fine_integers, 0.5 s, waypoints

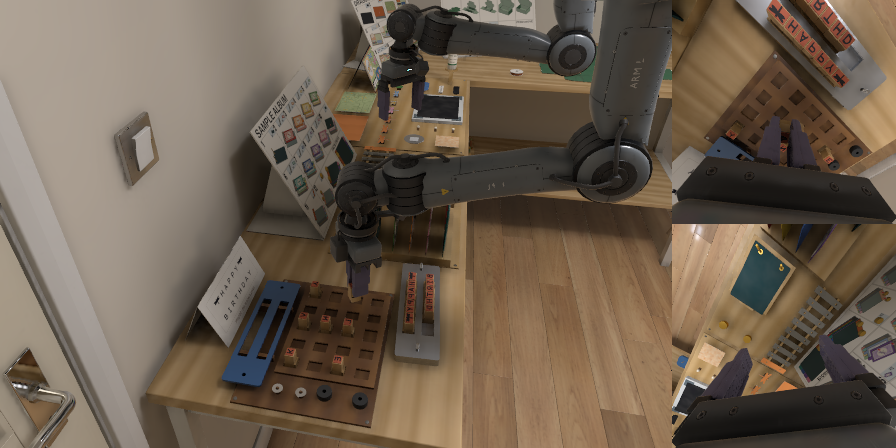R 340 -272 210, 0 0 -100, 71 71 0, 94. L 357 251 87, 0 0 -100, -54 84 0, 15. Base. Camera 238 953 735, 18 -79 -58, -98 -20 -2
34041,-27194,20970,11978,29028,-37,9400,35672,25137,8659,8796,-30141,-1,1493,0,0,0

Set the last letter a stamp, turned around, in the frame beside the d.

34045,-27209,20983,11977,29025,-39,9400,32264,25680,8603,-117,-31435,-30,0,-7,2,0
